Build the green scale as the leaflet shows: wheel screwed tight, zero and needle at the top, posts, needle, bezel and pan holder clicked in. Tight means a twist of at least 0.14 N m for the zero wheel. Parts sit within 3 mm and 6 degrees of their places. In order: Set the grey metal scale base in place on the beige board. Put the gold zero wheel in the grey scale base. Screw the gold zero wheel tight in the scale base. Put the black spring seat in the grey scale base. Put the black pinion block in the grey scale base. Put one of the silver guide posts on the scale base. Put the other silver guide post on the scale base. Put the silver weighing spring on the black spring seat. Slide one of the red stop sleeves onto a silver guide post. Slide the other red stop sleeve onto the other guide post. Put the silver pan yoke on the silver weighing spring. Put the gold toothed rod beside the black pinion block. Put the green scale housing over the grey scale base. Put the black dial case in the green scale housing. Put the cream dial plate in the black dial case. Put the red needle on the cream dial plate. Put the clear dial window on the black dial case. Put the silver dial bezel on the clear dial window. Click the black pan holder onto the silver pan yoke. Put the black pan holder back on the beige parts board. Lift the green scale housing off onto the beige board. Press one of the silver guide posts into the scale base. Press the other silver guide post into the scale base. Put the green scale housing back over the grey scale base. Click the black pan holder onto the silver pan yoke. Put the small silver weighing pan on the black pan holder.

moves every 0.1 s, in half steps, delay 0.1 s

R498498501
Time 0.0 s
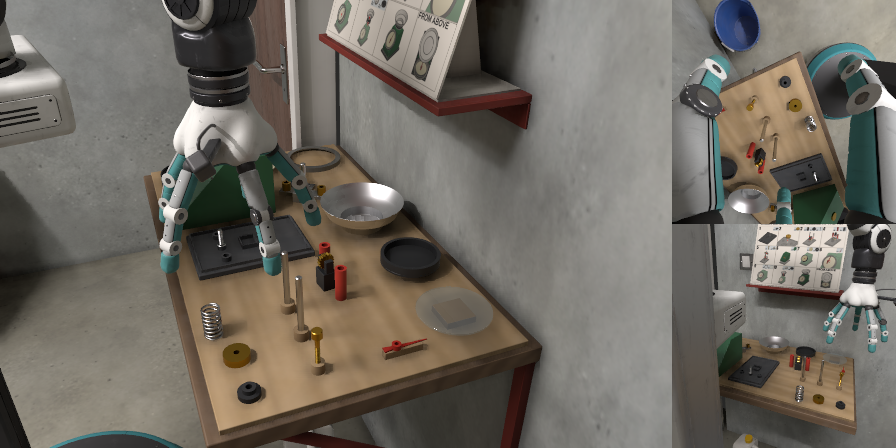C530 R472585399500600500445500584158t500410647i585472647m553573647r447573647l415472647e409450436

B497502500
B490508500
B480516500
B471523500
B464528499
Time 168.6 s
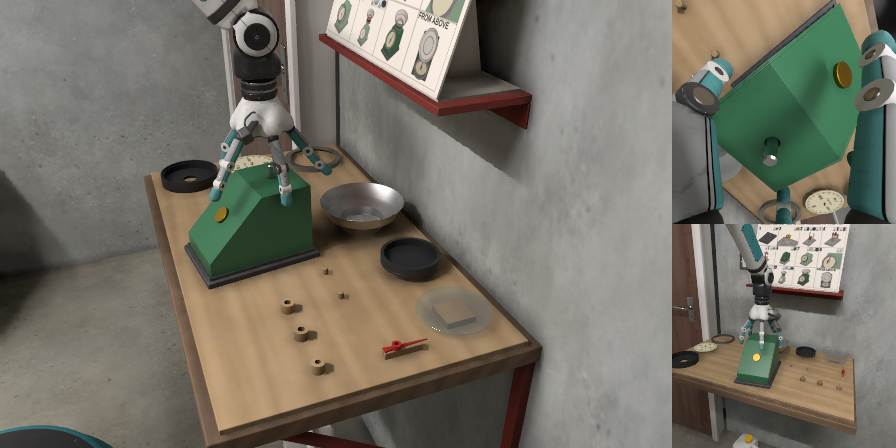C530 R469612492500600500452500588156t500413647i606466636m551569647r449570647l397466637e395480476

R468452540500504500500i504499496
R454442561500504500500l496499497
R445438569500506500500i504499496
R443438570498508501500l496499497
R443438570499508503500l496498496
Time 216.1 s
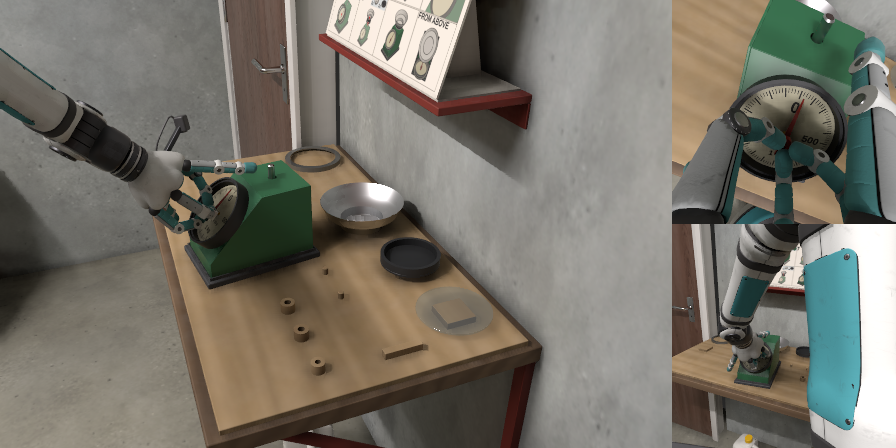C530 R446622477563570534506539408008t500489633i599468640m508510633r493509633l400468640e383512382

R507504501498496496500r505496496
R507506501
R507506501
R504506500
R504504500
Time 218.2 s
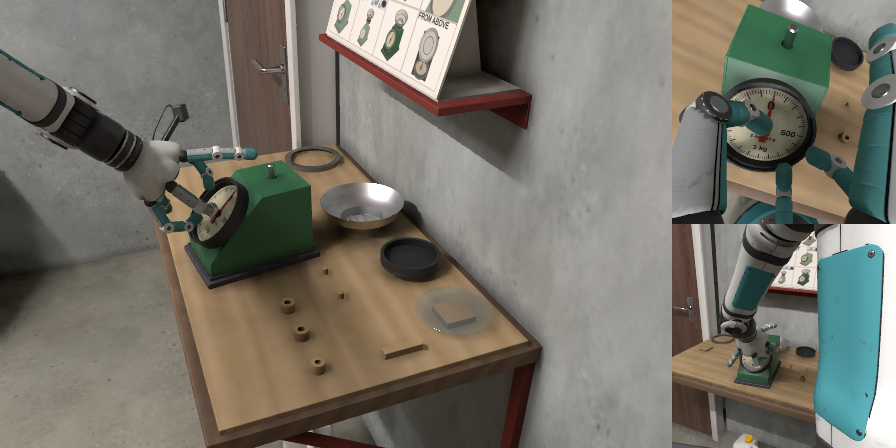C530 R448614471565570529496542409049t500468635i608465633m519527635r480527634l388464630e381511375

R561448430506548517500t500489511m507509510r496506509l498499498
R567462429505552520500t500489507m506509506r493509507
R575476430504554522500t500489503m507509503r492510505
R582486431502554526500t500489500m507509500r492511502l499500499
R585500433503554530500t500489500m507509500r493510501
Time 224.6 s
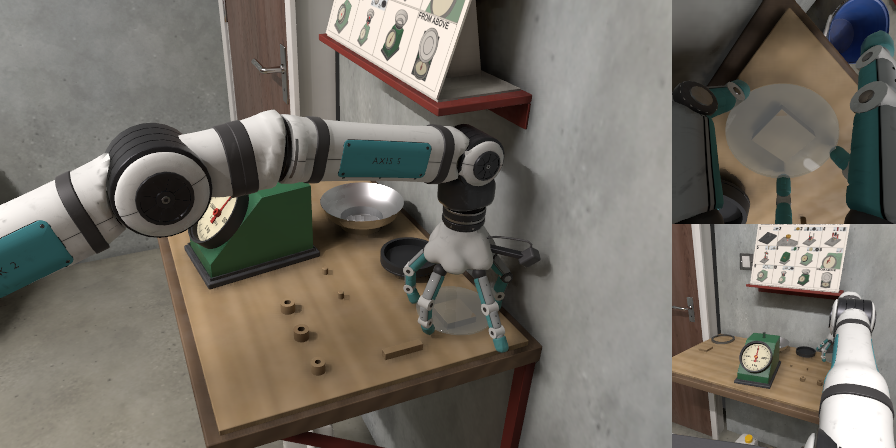C530 R545644438500600500401500484111t500434647i602467638m537550647r462551647l397466637e452569396

Ri498501501l504501502
Ri497501502m493491500
Ri496501502l504501502
R498494496507500501500i496501502l506502503
R497490490513500500500
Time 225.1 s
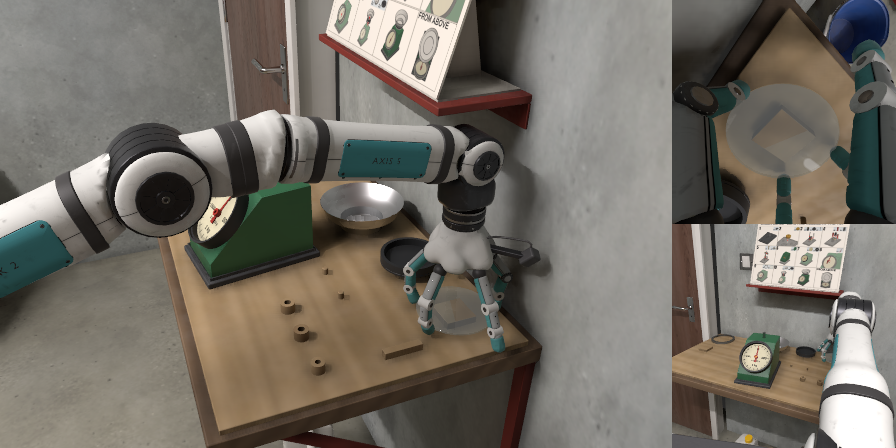C530 R545644438500600500401500484112t500435647i596469642m537551647r463551647l403468641e452569396

R497484481511500499500i496501502r507491500l505502503
R491478478506502499500i496501502l504502502
R477474480509508500500
R458470487514514502500i497501501
R445464492519522502500
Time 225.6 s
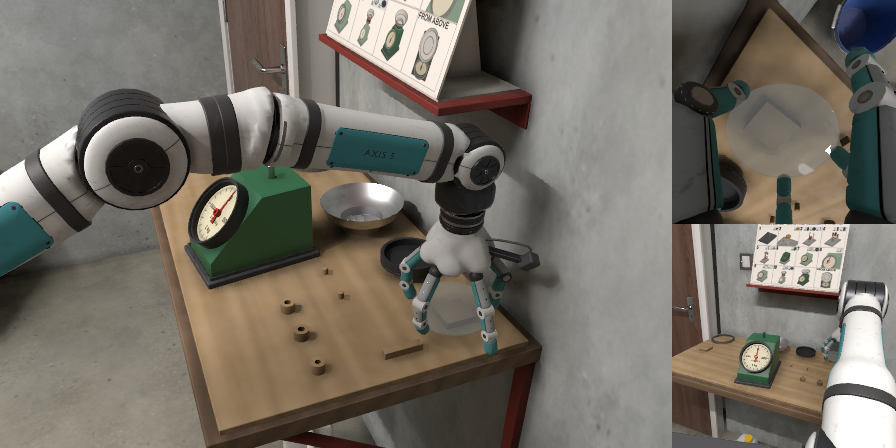C530 R543640435501600509401502487112t500435647i592470644m537551647r463551647l410471645e449558391

R437462495521528501500
R434462497520528499500
R435464499521528497500
R434466501521530497500
R432466502519530497500
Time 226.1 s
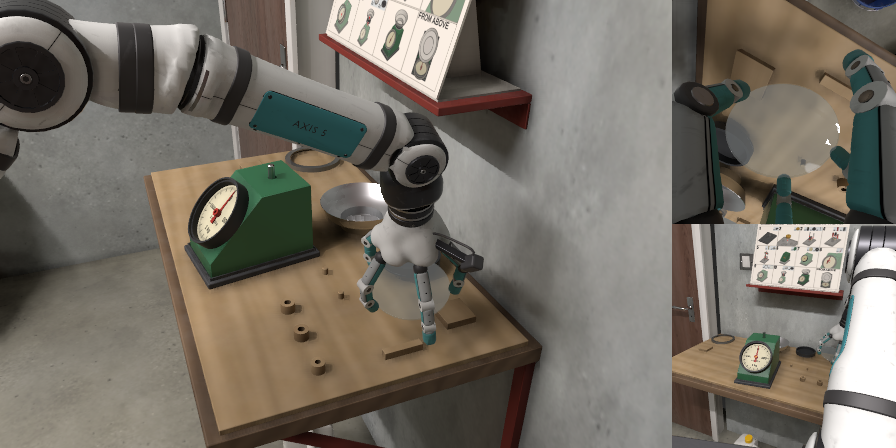C530 R525630435507596528401503515111t500435647i590471645m537551647r463551647l411471645e433534384

R429468506519528497500
R427468509520528495500
R424468513519530493500
R421468517519530493500
R417470521521528494500
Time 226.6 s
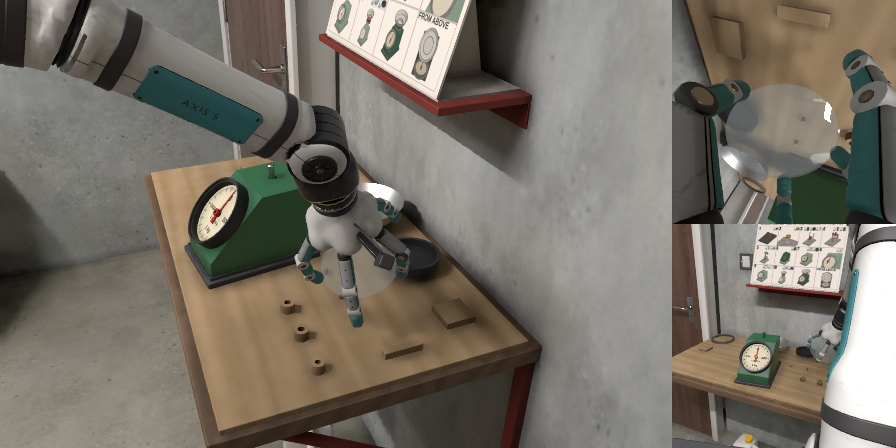C530 R505621438522588541410503543111t500435647i590471645m537551647r463551647l411472645e412518377

R413472523521526492500
R410472526521526492500
R408474530522526491500
R405478533522524491500
R405480538525524492500
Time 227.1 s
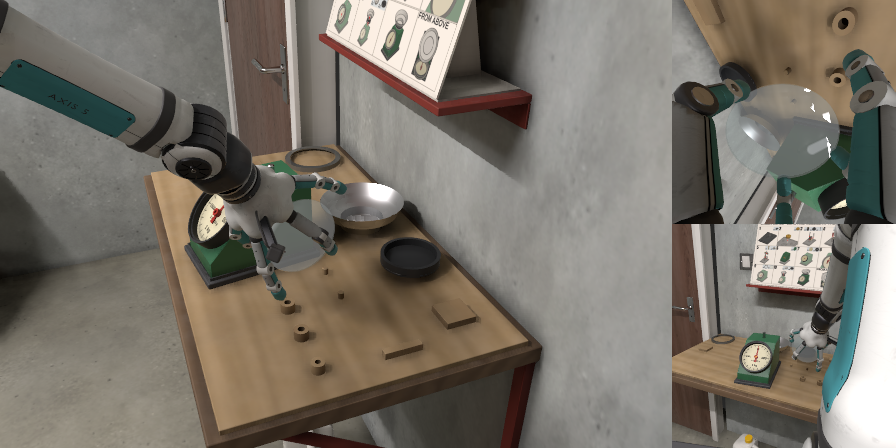C530 R482614446541576550424499565111t500435647i590471645m537551647r463551647l411472645e387511369

R409482541525522492500
R411488542524522495500
R414494547525524497500
R418498551525524497500
R425502552523526497500
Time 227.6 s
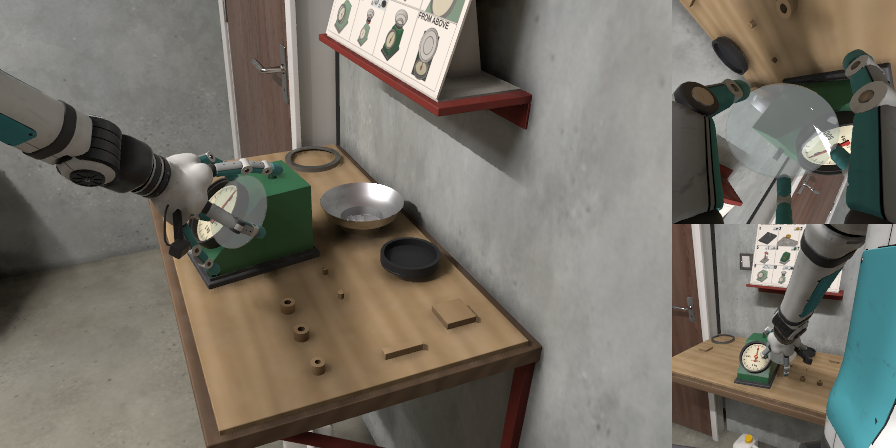C530 R458611458558561554440487579111t500435647i590471645m537551647r463552647l411472645e375510360

R432508552521528498500
R442514549517528498500
R451518546513528496500
R468518538509524496500
R482516527507518496500
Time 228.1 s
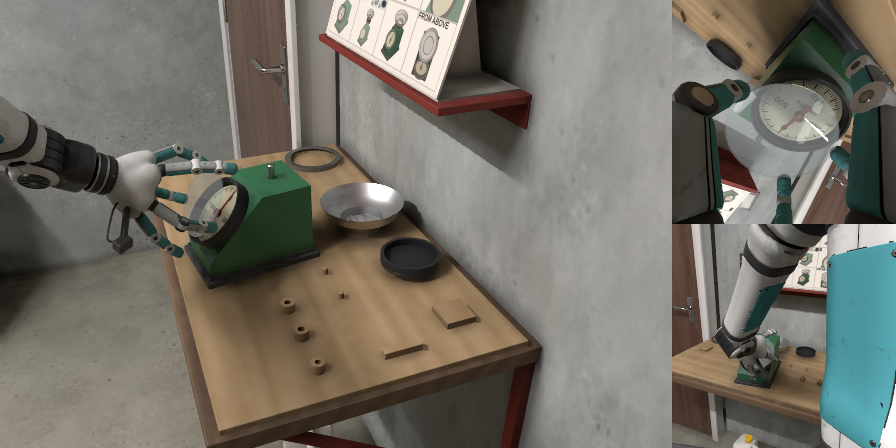C530 R442614472573551545462475589111t500435647i590471645m537550647r463552647l411472645e379510371

R495508512
R498500501502502499500
hold
hold
R505506502
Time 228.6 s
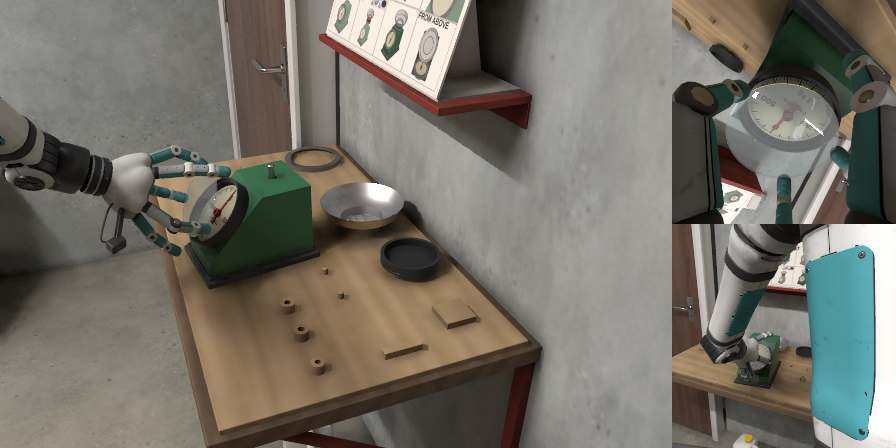C530 R441616474577549542468473591111t500435647i590471645m537550647r463552647l411472645e380511379

R512512505501498502500
R513510505
R509506500
R501506497
R496504497
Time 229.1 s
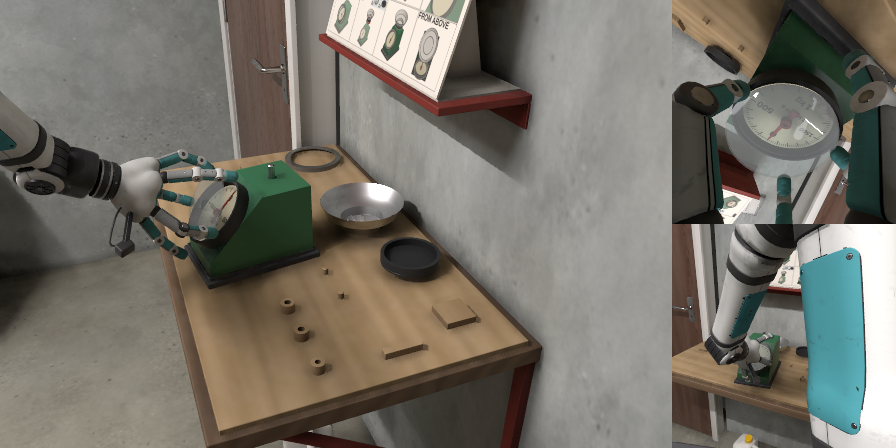C530 R443619476576549543467473590111t500435647i590471645m537550647r463552647l411472645e381512382

R496500497
R498500496
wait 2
Rt500499500m504506499r501500500
Rt500496500r501500500
Rt500495500r500499500
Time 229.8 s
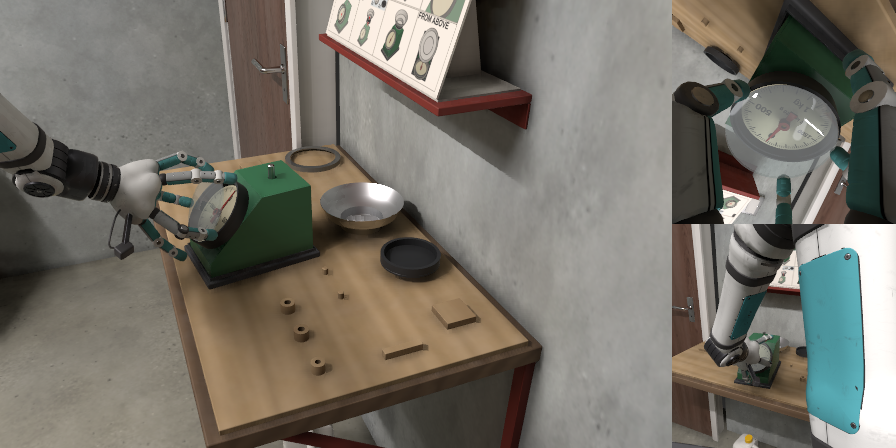C530 R443619475576549543467473590114t500434647i590471645m538552647r461553647l411472645e381512382

Rt500495500m503504500r501499500
Rt500498500
hold
Rt500501500
Rt500501500m501501500
Rt500501500
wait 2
R504500498497500504500
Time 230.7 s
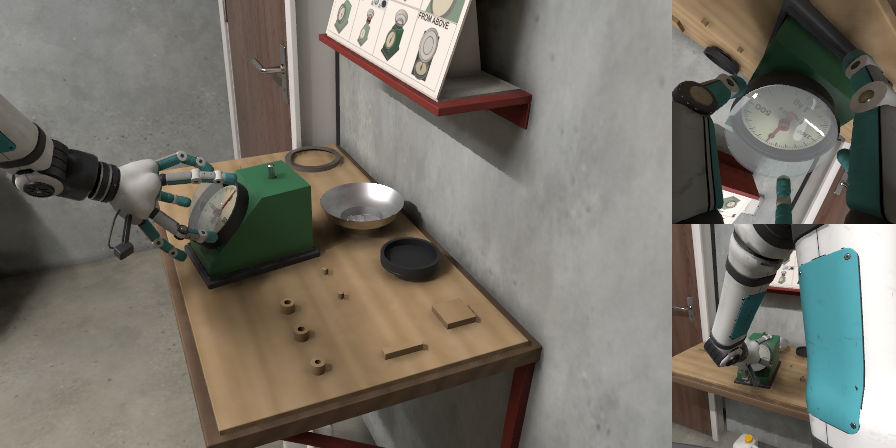C530 R443619475576549543467473590122t500430647i590471645m542558646r461553647l411472645e381512382

R507500501494500510500
R508500503492502515500
R507502501490502516500
R507502501491500513500
R507500501495500512500
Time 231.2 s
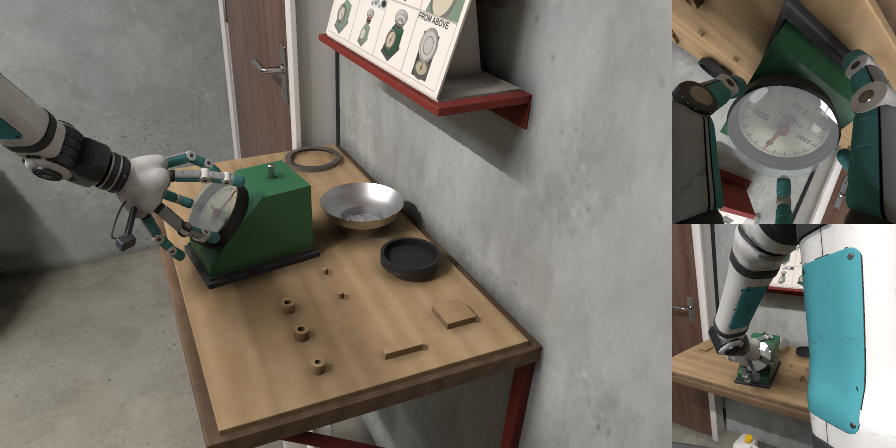C530 R444620476570560538471475592122t500430647i590471645m542558646r461553647l411472645e381512381

hold
hold
Rt500501500
hold
Rt500495499i518494489m502502500r494508500l482493488
Rt500489499m504505500r491513499
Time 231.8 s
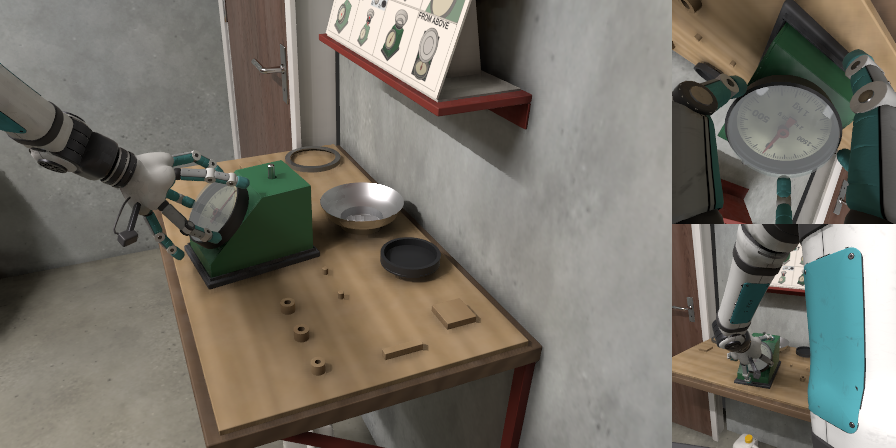C530 R445620477568563537472476593122t500430647i590471644m542558646r461553647l410471645e382512381

R501500497t500487499i516495489m506508500r490514499l484494489
Rt500492500i510497491r495508500l491497493
Ri507498494r498502500
Rl496499497
hold
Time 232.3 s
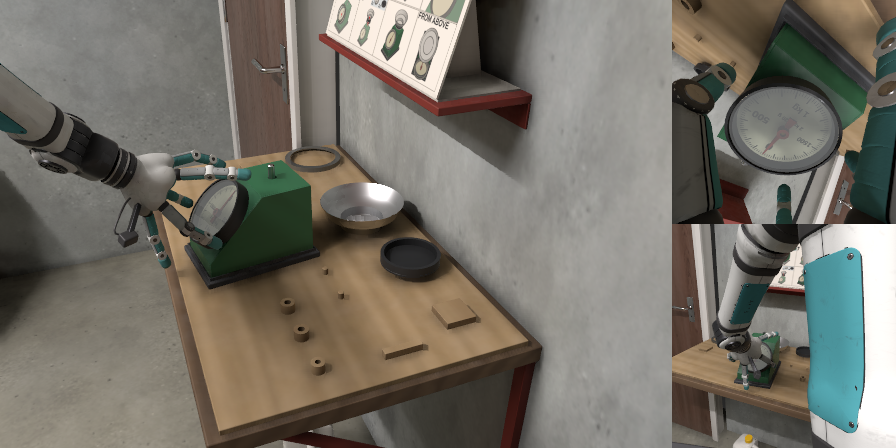C530 R445621476568563537472476593148t500418646i612464630m548566647r451567646l390464631e382512381

Rl497499498
R498496496
R489488492506496504500
R481480485514494506500
R488478479525492514500
R499486480531492523500
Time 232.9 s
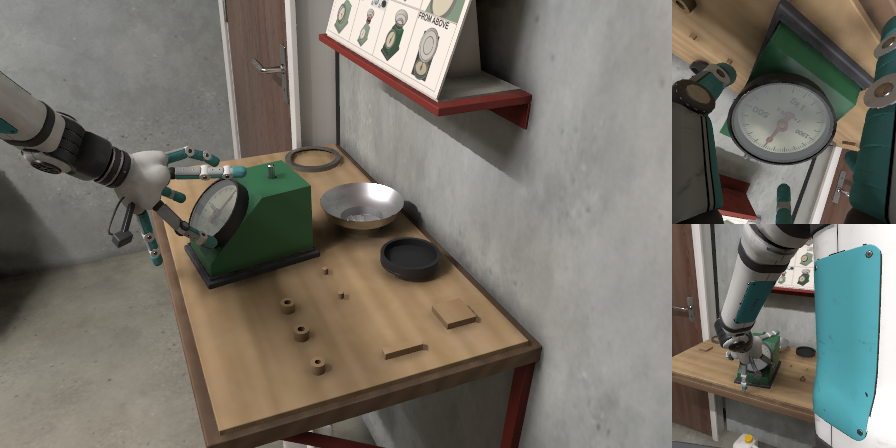C530 R442618475565562544470468590148t500418646i613463629m548566647r452566646l387463629e380511376

R508490476529494528500
R512488474524498531500
R511486472518500527500
R507490479509500518500
R505494484504502512500
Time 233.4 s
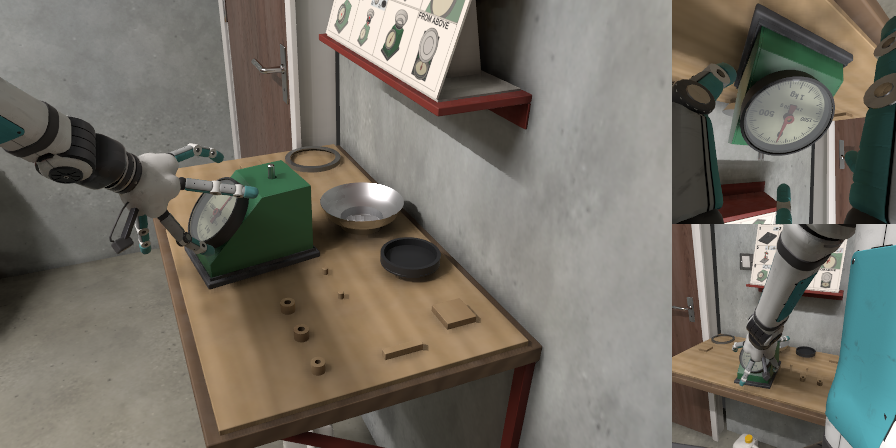C530 R444615469548564560478442579148t500418646i613463629m548566646r452566646l387463629e377510363

R506494486503502510500
R506494486502502508500
R505492487502502508500
R505490488504502509500
R505490488504502509500
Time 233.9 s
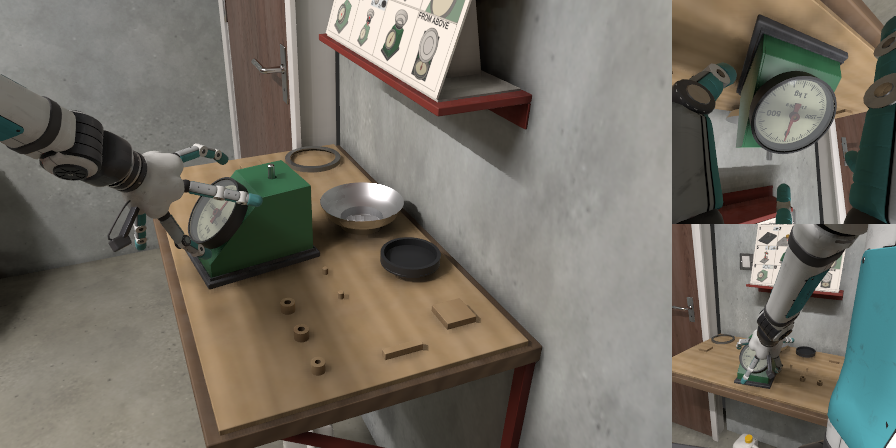C530 R445613466543567561485439578148t500418646i613463629m548566646r452566646l387463629e375510360

R506494486503502510500
R506492481499504512500
R508488476495506513500e489500487
R509484473494508514500
R514480464493510517500
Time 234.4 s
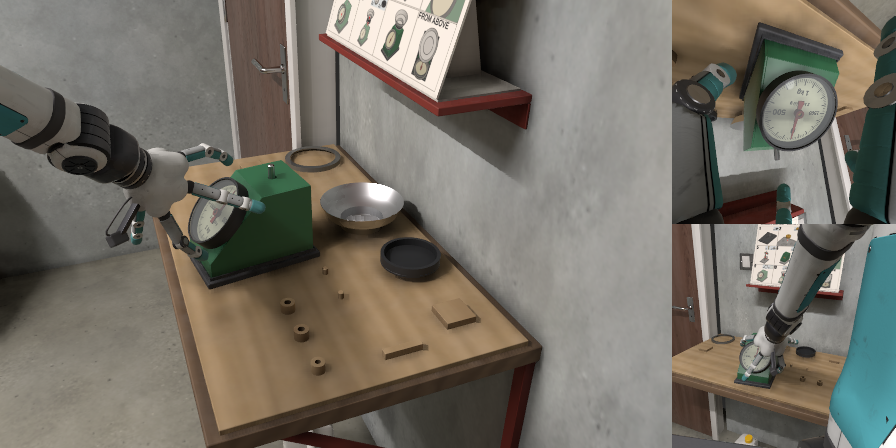C530 R445613463538570561492437577148t500418646i613463629m548566646r452566646l387463629e374508358

R521468456489514519500
R519476457483518520500
R517480463478520518500
R517480463470524512500
R514480466466526508500
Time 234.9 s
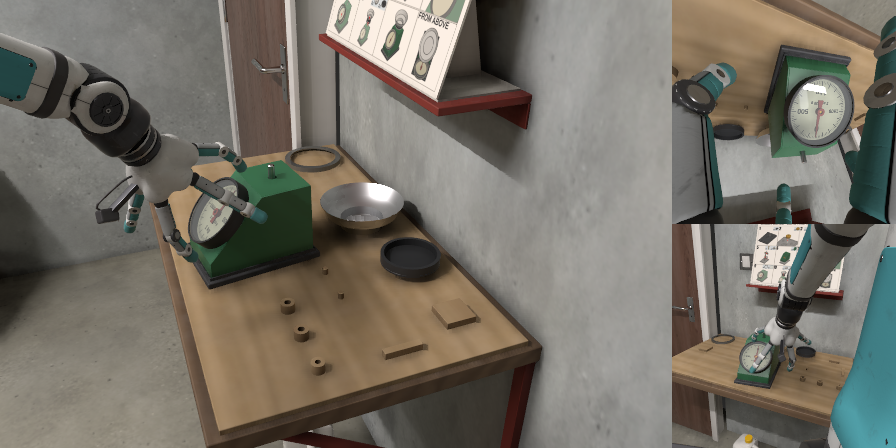C530 R450606453533583544514449585148t500418646i613463629m548566646r452566646l387463629e370510354

R513482471470522502500
R512488479477516498500
R507492488487508497500
R502496495495504498500
hold
